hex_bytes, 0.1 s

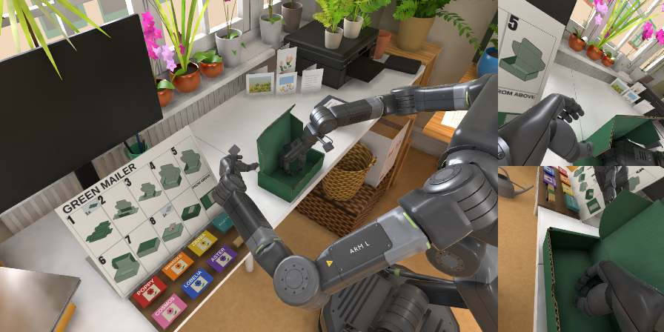R 145 856 859, 8 100 2, -98 9 -20, 8, tips 15 35 124, 21 58 125, 4 58 125, -13 59 121, -28 61 109. L -21 728 777, 62 41 66, 77 -18 -61, 52, tips 15 -13 124, 21 -80 126, 4 -80 125, -13 -81 122, -28 -83 109. Base. Camera 1609, -1 69 72, 100 2 0

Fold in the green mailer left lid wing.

8047FF7FE800800800D8A8008008008008008008008008008008008008008008008308008667DC7FE831718800800800800800800800800800800800800800800800800800800
